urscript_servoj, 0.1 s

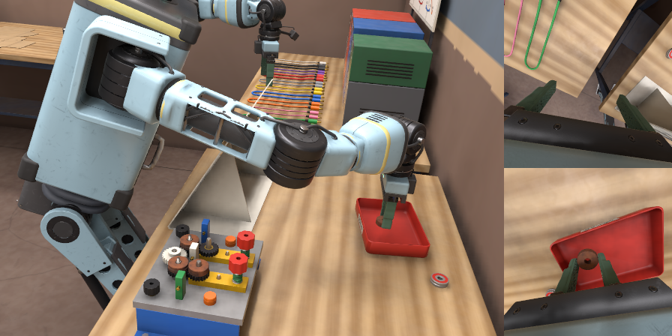R joints 95 30 -78 66 75 -87 -129, 610 -246 62, 0 -1 -100, 28 96 -1, 36. L joints 114 75 -86 117 -87 95 -137, 412 381 208, 0 0 -100, 0 -100 0, 110. Torso joints 445. Base. Camera 157 -1161 654, 13 89 -45, 99 -12 6
servoj([1.6501, 0.5242, -1.3553, 1.1465, 1.3013, -1.5223, -2.2576]) # right
rq_move(172) # right
servoj([1.9971, 1.3107, -1.5023, 2.0503, -1.5120, 1.6600, -2.3982]) # left
rq_move(0) # left
set_torso([0.445])
set_base([0.000, 0.000, 0.0000])

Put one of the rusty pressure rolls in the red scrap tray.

servoj([1.6072, 0.5063, -1.3621, 1.1078, 1.2754, -1.4718, -2.2740]) # right
rq_move(254) # right
